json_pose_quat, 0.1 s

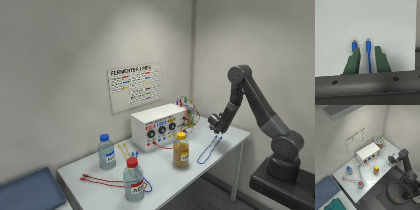R 526 -184 838, 16 -69 -71, -97 -22 0, 27. Base. Camera -115 1044 1537, 70 -64 -33, -68 -73 -3
{"arm": {"position": [0.526, -0.184, 0.838], "rotation": [0.238, 0.723, -0.576, 0.298], "gripper": 0.027}, "base": [0.000, 0.000, 0.000]}

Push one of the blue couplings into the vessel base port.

{"arm": {"position": [0.527, -0.188, 0.831]}}
